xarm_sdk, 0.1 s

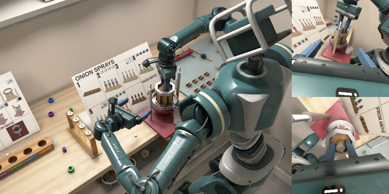R 369 91 180, 3 0 -100, 93 -36 3, 33. L 327 282 203, 25 -95 -21, -97 -25 0, 109. Base. Camera -398 806 1057, 58 -46 -67, -64 -77 -3
right.set_servo_cartesian([369.2, 90.7, 180.1, 178.5, -0.7, 69.1])
right.set_gripper_position(255)
left.set_servo_cartesian([327.1, 282.2, 203.0, 180.0, -78.1, -75.4])
left.set_gripper_position(839)
base.move(0.0, 0.0, 0.0)

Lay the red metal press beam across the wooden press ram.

right.set_servo_cartesian([370.2, 89.6, 190.1, 178.6, -0.8, 69.1])
left.set_servo_cartesian([327.1, 282.5, 203.0, 180.0, -78.1, -75.4])
base.move(0.0, -0.1, 0.0)
